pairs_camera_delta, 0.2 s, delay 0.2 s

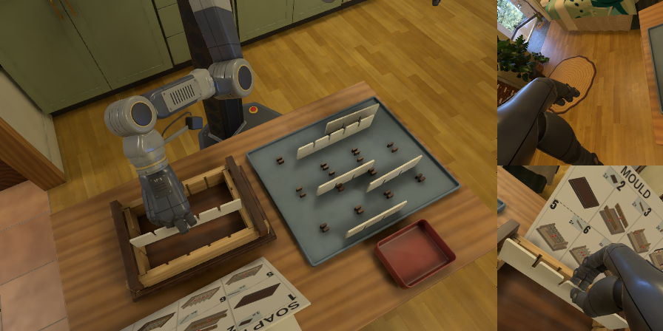R -131 111 668, 8 58 81, 39 73 -56, 0, tips 16 41 123, 24 55 124, 6 55 124, -10 42 56, -22 42 51. L 417 -437 809, 5 51 86, -83 -46 32, 96, tips 15 12 123, 21 -106 124, 4 -106 125, -13 -107 122, -28 -104 102. Base. Camera 759, -5 -51 -86

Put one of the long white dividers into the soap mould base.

R: position x=-3 y=-2 z=+0 rotation rx=-1.6 ry=+0.3 rz=-2.7 grip=+1 thumb thumb_x=+1 thumb_y=+14 thumb_z=-6 index index_x=-2 index_y=-8 index_z=-3 middle middle_x=-1 middle_y=-8 middle_z=-4 ring ring_x=+0 ring_y=+0 ring_z=+1 little little_x=+0 little_y=+0 little_z=+0 | L: position x=-1 y=+0 z=+0 rotation rx=+0.0 ry=+0.1 rz=+0.0 | base forward=+0 left=+0 turn_left=+0.0
